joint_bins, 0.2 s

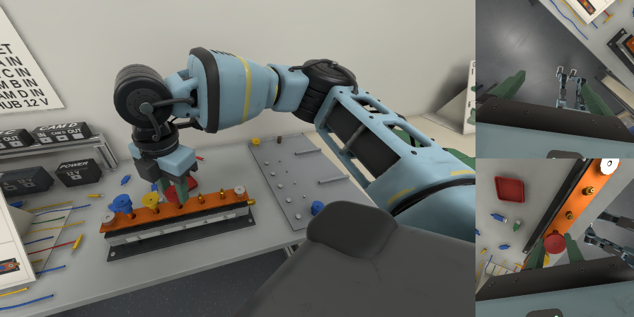R joints 128 32 -87 107 -80 95 -37, 468 -114 136, 1 1 -100, -93 -38 -1, 37. L joints 149 58 -82 112 119 -113 61, 399 290 291, 0 0 -100, 0 -100 0, 110. Torso joints 380. Base. Head -40 40. Camera 189 -54 442, 59 -49 -64, -64 -77 0

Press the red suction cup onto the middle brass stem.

129 128 129 128 129 129 128 68 128 128 128 128 128 128 128 255 128 128 128 128 128 128
